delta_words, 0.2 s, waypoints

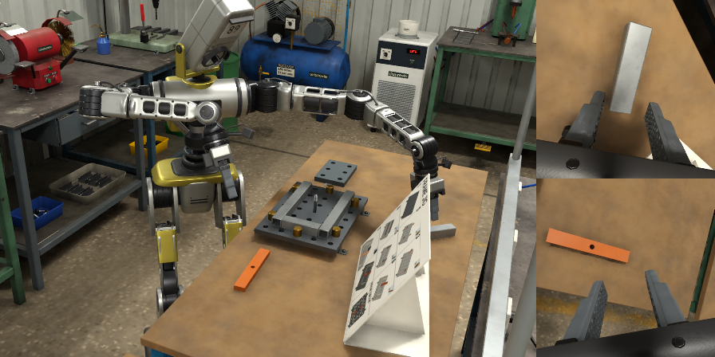R -62 681 1298, 31 88 -36, 11 -41 -90, 42. L 519 835 1508, 21 97 -10, 30 -16 -94, 44. Base. Camera 915, 2 44 90, 100 -4 0

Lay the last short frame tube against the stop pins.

R right 0 L right 3 down 32 near 3 tipaway 0 B500500500
